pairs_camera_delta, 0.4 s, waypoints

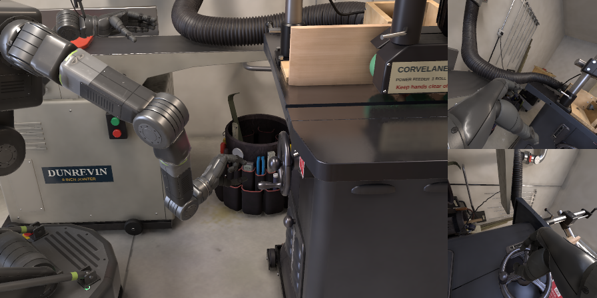R 55 62 1413, 91 8 42, -4 -96 26, 17, tips 16 24 124, 16 70 125, 6 43 74, -10 40 66, -21 39 59. L -246 -365 1499, 90 42 -14, -40 64 -65, 96, tips 15 12 123, 21 -106 124, 4 -106 125, -13 -107 122, -28 -104 102. Camera 1368, -2 -87 -50

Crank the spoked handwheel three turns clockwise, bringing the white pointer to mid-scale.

R: position x=+40 y=+43 z=+16 rotation rx=-0.3 ry=-4.8 rz=+1.5 grip=+5 thumb thumb_x=-1 thumb_y=-3 thumb_z=+1 index index_x=-1 index_y=+3 index_z=+1 middle middle_x=-1 middle_y=+0 middle_z=+1 ring ring_x=+0 ring_y=+0 ring_z=+0 little little_x=+1 little_y=+0 little_z=+0 | L: position x=+0 y=+0 z=+0 rotation rx=+0.0 ry=+0.1 rz=-0.1
